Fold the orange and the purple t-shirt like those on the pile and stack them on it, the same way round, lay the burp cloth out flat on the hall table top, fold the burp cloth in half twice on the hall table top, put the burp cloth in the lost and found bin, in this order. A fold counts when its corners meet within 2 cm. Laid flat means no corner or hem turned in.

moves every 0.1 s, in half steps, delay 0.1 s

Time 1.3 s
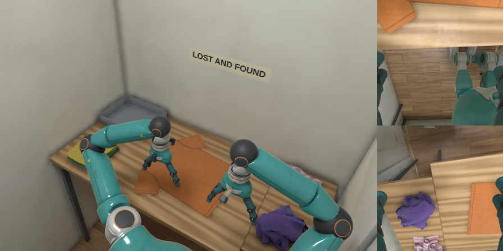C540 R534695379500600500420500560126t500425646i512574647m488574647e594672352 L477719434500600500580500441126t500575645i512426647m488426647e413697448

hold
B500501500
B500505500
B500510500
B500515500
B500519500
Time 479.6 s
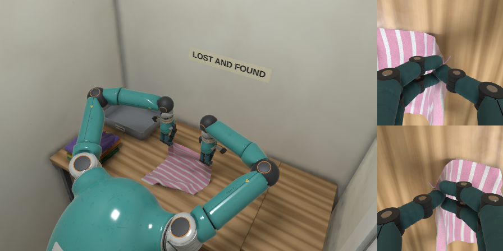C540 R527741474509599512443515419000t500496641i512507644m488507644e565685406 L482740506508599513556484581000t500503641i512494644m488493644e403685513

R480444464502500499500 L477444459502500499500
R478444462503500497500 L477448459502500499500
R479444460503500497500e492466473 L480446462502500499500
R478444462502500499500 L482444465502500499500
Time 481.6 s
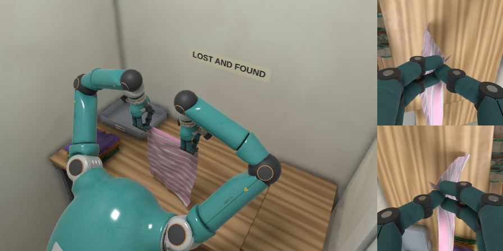C540 R506685437515597521445526421000t500496641i512507644m488507644e554661388 L462685467514597522555475580000t500503641i512495644m488493644e401662497

L500500500
hold
hold
hold
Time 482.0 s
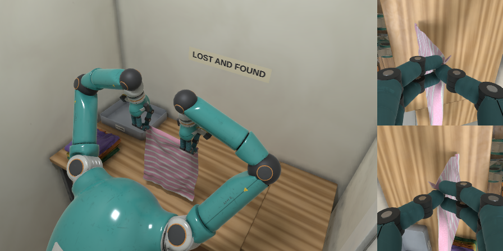C540 R506685437515597521445526421000t500496641i512507644m488507644e554661389 L462685467514597522555475580000t500503641i512495644m488493644e401661497

hold
hold
hold
hold
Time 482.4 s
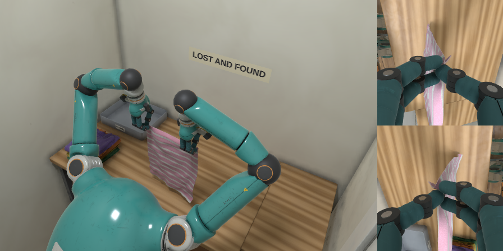C540 R506685437515597521445526421000t500496641i512507644m488507644e554661389 L462685467514597522555475580000t500503641i512495644m488493644e401661497

hold
hold
hold
hold
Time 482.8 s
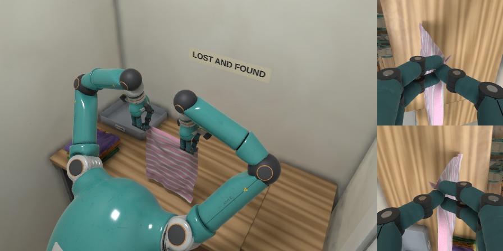C540 R506685437515597521445526421000t500496641i512507644m488507644e554661389 L462685467514597522555475580000t500503641i512495644m488493644e401661497

hold
hold
hold
hold
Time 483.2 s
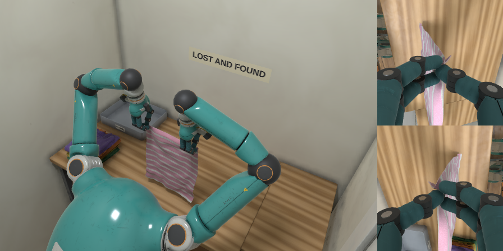C540 R506685437515597521445526421000t500496641i512507644m488507644e554661389 L462685467514597522555475580000t500503641i512495644m488493644e401661497

hold
hold
hold
hold
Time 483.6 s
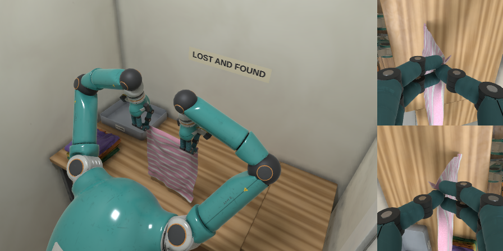C540 R506685437515597521445526421000t500496641i512507644m488507644e554661389 L462685467514597522555475580000t500503641i512495644m488493644e401661497

hold
hold
hold
hold
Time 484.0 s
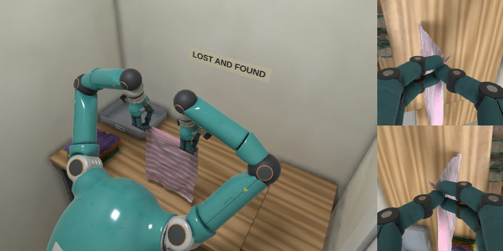C540 R506685437515597521445526421000t500496641i512507644m488507644e554661389 L462685467514597522555475580000t500503641i512495644m488493644e401661497

hold
hold
hold
hold
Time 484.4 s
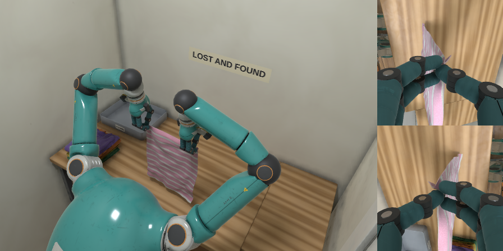C540 R506685437515597521445526421000t500496641i512507644m488507644e554661389 L462685467514597522555475580000t500503641i512495644m488493644e401661497

hold
hold
hold
hold
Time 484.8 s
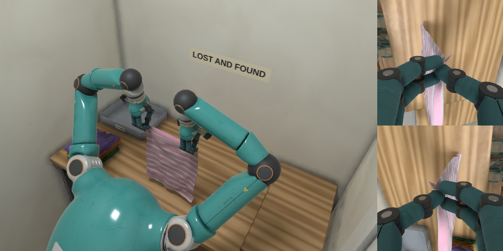C540 R506685437515597521445526421000t500496641i512507644m488507644e554661389 L462685467514597522555475580000t500503641i512495644m488493644e401661497

hold
hold
hold
hold
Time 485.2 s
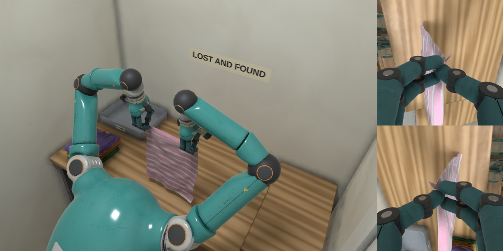C540 R506685437515597521445526421000t500496641i512507644m488507644e554661389 L462685467514597522555475580000t500503641i512495644m488493644e401661497

hold
R496502493 L498502493
R491506486498500501500 L494504484498500500500
R489514477e506506499 L489512477498500501500
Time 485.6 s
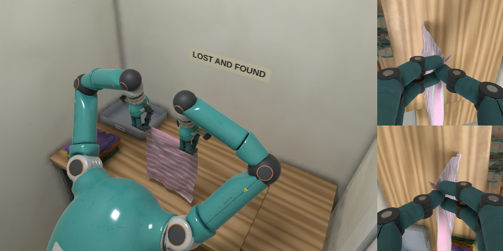C540 R505686435515597520445525420000t500496641i512507644m488507644e554661388 L461685466514597521555475580000t500503641i512495644m488493644e401661497

R490520473497500503500e511512505 L490522475495500503500
R497532487493500504500e516518510 L497534487493500504500
R505542505493500504500 L505544503492500506500
R515544522493500504500 L514544520493500504500
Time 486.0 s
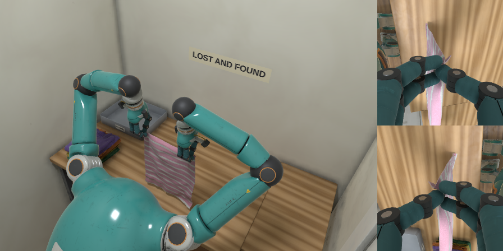C540 R504693432512598517444521420000t500496641i512507644m488507644e557664390 L460692463510598517556480581000t500503641i512495644m488493644e401663499

R523540532493500504500 L520540529493500504500
R525540535493500504500 L521538532493500504500
R525538535495500505500 L523538534495500503500
R525538535495500503500e513522507 L524538537495500503500
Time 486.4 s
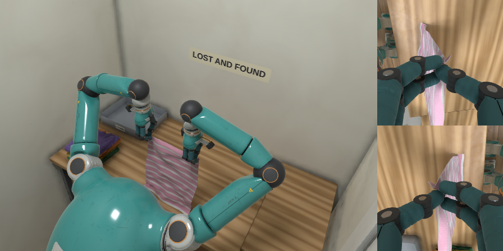C540 R509702439509599511444514419000t500496641i512507644m488507644e561671393 L465701470507599512556486581000t500503641i512495644m488493644e402668504

R527538535495500503500e510516502 L526538539495500503500
R525538535497500503500e509516504 L524536537495500503500
R525538535497500503500 L523536534
R525538535498500501500 L523536534498500501500
